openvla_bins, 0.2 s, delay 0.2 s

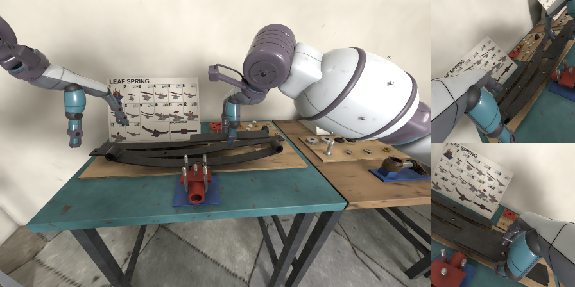R 41 -29 513, -12 85 51, -8 -52 85, 39, tips 21 26 153, 29 85 154, 6 86 155. L -311 -41 454, 0 86 52, -35 48 -80, 119, tips 21 14 152, 30 -130 154, 6 -130 154. Base. Head -4 31. Camera 402, 0 -86 -52

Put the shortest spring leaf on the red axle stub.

105 139 115 128 128 128 51 128 128 128 128 128 128 128 128 128 128 128 128 128 128 128 255 128 128 128 128 128 128 128 128 128 128 128 128 128 128
